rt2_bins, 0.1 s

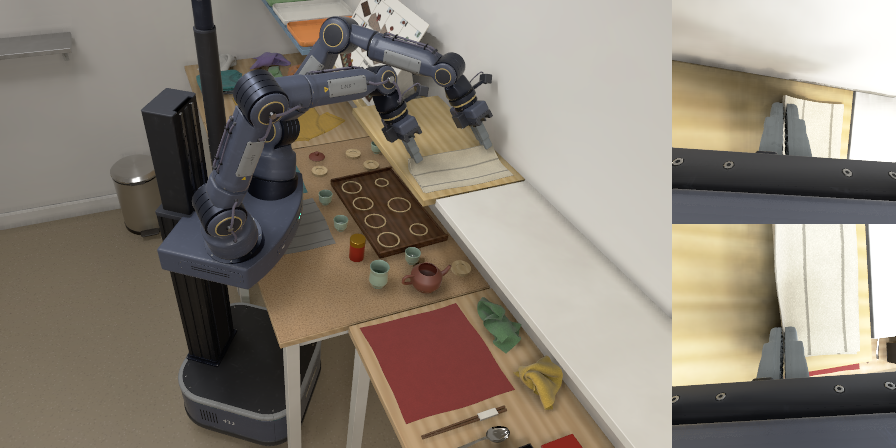R 501 48 1231, 52 1 -86, 55 -77 33, 2. L 667 169 1232, 59 -8 -80, 52 -72 45, 2. Base. Camera 589 -1125 1993, -18 74 -65, 96 27 3

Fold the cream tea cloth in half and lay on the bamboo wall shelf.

0 127 130 127 128 128 128 255 127 130 126 129 129 128 255 128 128 128
